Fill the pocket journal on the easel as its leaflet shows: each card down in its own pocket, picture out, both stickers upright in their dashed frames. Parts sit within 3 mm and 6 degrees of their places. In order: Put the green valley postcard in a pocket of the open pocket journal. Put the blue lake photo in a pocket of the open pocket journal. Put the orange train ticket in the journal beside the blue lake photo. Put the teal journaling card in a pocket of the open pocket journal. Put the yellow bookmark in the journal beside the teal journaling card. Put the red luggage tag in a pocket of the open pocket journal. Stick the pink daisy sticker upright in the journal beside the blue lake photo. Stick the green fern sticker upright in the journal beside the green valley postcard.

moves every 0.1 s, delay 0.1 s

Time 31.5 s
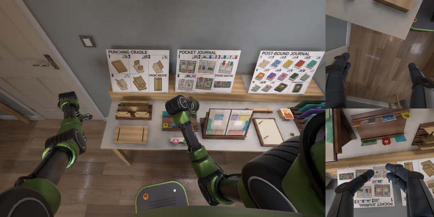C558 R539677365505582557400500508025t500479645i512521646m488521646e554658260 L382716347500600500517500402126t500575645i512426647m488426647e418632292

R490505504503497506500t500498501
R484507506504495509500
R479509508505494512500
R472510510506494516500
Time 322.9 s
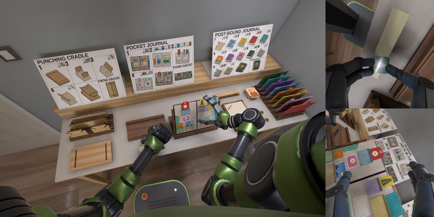C558 R553666351425518563516412545126t500426646i512573647m488573647e551655253 L490709318501599485449513585021t500519629i512482630m488481631e448655241

Lt500498500
hold
hold
L500501498
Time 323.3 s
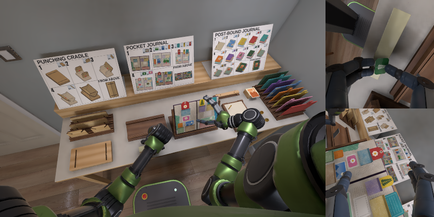C558 R553666351425518563516412545126t500426646i512573647m488573647e551655253 L490710318501599485449514585019t500518629i512482630m488482630e448655241

L500499500t500501500
L500498500
L499497500
hold
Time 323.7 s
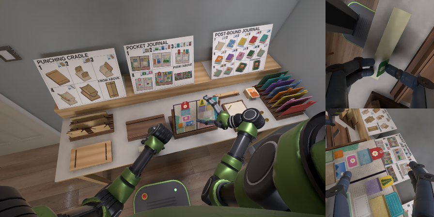C558 R553666351425518563516412545126t500426646i512573647m488573647e551655253 L490710318501599484449514585020t500519630i512482630m488482631e448655242

L499497500
hold
hold
hold
